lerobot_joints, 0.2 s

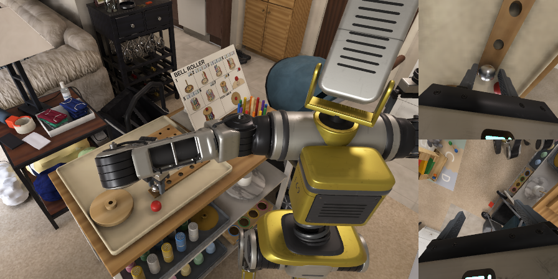R joints 47 85 -21 126 -77 113 -139, 298 -358 294, 0 0 -100, 0 100 0, 110. L joints 81 119 -118 119 -105 56 -32, 158 495 35, 0 0 -100, -58 -81 0, 46. Torso joints 392. Base. Camera -483 281 858, 74 2 -67, 3 -100 0
{"right_j1.pos": 46.8, "right_j2.pos": 84.9, "right_j3.pos": -21.0, "right_j4.pos": 125.9, "right_j5.pos": -77.0, "right_j6.pos": 113.0, "right_j7.pos": -138.6, "right_grip.pos": 100, "left_j1.pos": 80.8, "left_j2.pos": 119.4, "left_j3.pos": -118.2, "left_j4.pos": 119.3, "left_j5.pos": -105.1, "left_j6.pos": 56.3, "left_j7.pos": -32.4, "left_grip.pos": 42, "t1.pos": 391.7, "forward.pos": 0.0, "left.pos": 0.0, "turn_left.pos": 0.0}

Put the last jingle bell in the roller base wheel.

{"right_j1.pos": 46.9, "right_j2.pos": 84.9, "right_j3.pos": -20.9, "right_j4.pos": 125.8, "right_j5.pos": -77.0, "right_j6.pos": 113.0, "right_j7.pos": -138.6, "right_grip.pos": 100, "left_j1.pos": 80.8, "left_j2.pos": 119.3, "left_j3.pos": -118.2, "left_j4.pos": 119.2, "left_j5.pos": -105.0, "left_j6.pos": 56.3, "left_j7.pos": -32.4, "left_grip.pos": 40, "t1.pos": 391.6, "forward.pos": -0.1, "left.pos": 0.0, "turn_left.pos": 0.0}
